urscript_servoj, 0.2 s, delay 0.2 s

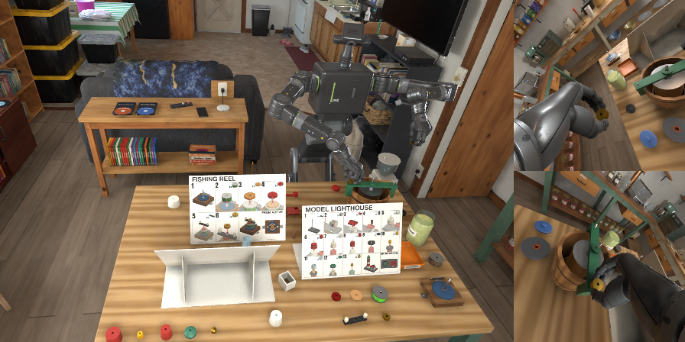R joints 88 36 -102 88 99 -40 -15, 506 -67 208, 1 1 -100, 47 88 1, 19, tips 16 32 123, 24 65 125, 6 67 124, -10 40 60, -21 39 55. L joints 96 62 -84 126 64 -84 67, 422 247 354, 2 0 -100, -100 -5 -2, 19, tips 15 -28 124, 23 -63 125, 6 -62 125, -10 -43 56, -22 -42 51. Torso joints 379. Base. Camera 1709 -743 1161, -80 15 -58, 14 99 6
servoj([1.5311, 0.6334, -1.7809, 1.5369, 1.7272, -0.6913, -0.2687]) # right
rq_move(205) # right
set_thumb([0.016, 0.032, 0.123]) # right
set_index([0.024, 0.065, 0.125]) # right
set_middle([0.006, 0.067, 0.124]) # right
set_ring([-0.010, 0.040, 0.060]) # right
set_little([-0.021, 0.039, 0.055]) # right
servoj([1.6767, 1.0791, -1.4582, 2.1943, 1.1236, -1.4606, 1.1681]) # left
rq_move(204) # left
set_thumb([0.015, -0.028, 0.124]) # left
set_index([0.023, -0.063, 0.125]) # left
set_middle([0.006, -0.062, 0.125]) # left
set_ring([-0.010, -0.043, 0.056]) # left
set_little([-0.022, -0.042, 0.051]) # left
set_torso([0.379])
set_base([0.000, 0.000, 0.0000])

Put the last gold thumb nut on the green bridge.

servoj([1.5671, 0.6286, -1.8291, 1.7335, 1.0411, -0.7976, 0.8462]) # right
rq_move(243) # right
set_thumb([0.016, 0.040, 0.121]) # right
set_index([0.023, 0.059, 0.124]) # right
set_middle([0.006, 0.063, 0.124]) # right
set_ring([-0.010, 0.041, 0.057]) # right
set_little([-0.021, 0.040, 0.052]) # right
servoj([1.6794, 1.0761, -1.4569, 2.1925, 1.1262, -1.4638, 1.1679]) # left
rq_move(244) # left
set_thumb([0.016, -0.042, 0.120]) # left
set_index([0.022, -0.055, 0.123]) # left
set_middle([0.006, -0.057, 0.123]) # left
set_little([-0.022, -0.041, 0.051]) # left
set_torso([0.378])
set_base([0.000, 0.000, -0.0003])
